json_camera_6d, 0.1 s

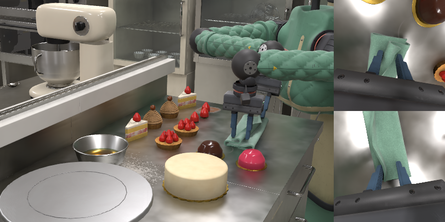R 297 7 1540, -26 96 -9, -93 -22 31, 32. L 218 67 1374, -3 95 32, -93 -14 33, 32. Camera 1402, 3 -95 -31
{"right": {"position": [0.297, 0.007, 1.540], "rotation": [-0.274, -0.166, -0.947, -0.927, -0.216, 0.306], "gripper": 0.032}, "left": {"position": [0.218, 0.067, 1.374], "rotation": [-0.357, 0.283, -0.890, -0.933, -0.143, 0.329], "gripper": 0.032}}

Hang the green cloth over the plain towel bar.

{"right": {"position": [0.306, 0.009, 1.538], "rotation": [-0.297, -0.172, -0.939, -0.931, -0.164, 0.325], "gripper": 0.032}, "left": {"position": [0.230, 0.068, 1.370], "rotation": [-0.357, 0.282, -0.890, -0.934, -0.105, 0.342], "gripper": 0.032}}
